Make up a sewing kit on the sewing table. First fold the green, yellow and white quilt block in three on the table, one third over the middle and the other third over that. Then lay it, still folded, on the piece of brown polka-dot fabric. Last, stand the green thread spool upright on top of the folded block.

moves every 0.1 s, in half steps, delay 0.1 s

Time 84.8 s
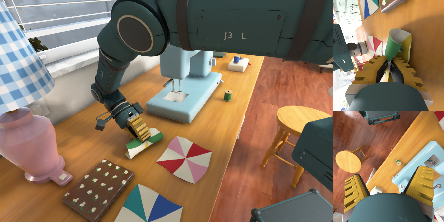C533 R583527402500600500404500472087e648438364 L477597358561561449461579547001e491513335

hold
hold
hold
hold
hold
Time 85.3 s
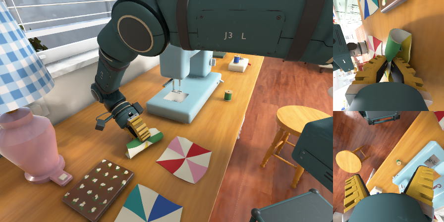C533 R583527402500600500404500472087e648438364 L477597358561561450461579547001e491513335

hold
hold
hold
hold
hold
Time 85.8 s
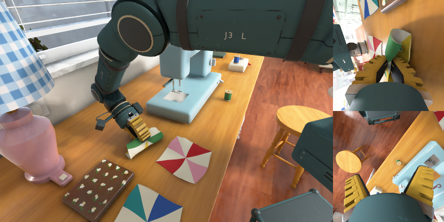C533 R583527402500600500404500472087e648438364 L477597358561561450461579547001e491513335

hold
hold
hold
hold
hold
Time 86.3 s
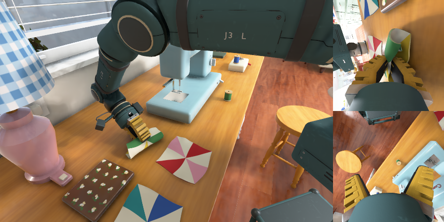C533 R583527402500600500404500472087e648438364 L477597358561561450461579547001e491513335

hold
hold
L500496500500500500519
L500492500
L500490500
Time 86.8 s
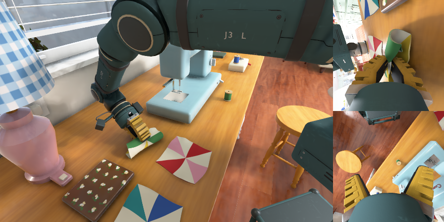C533 R583527402500600500404500472087e648438364 L477597358561561449461579547001e491513335

L499492503
L491494510501500502500
L483496517503500503500
L478494521508500510500
L478488521514500514500
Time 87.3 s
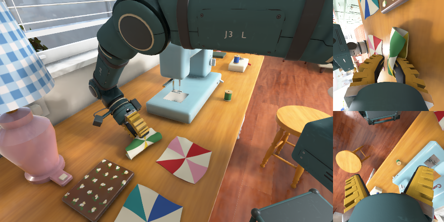C533 R583527402500600500404500472087e648438364 L475595360560563451459577549021e492513335

L483474517518500519500
L489466511521498522500
L495470504513488523500
L498484501503474518504
L500492500497466516500
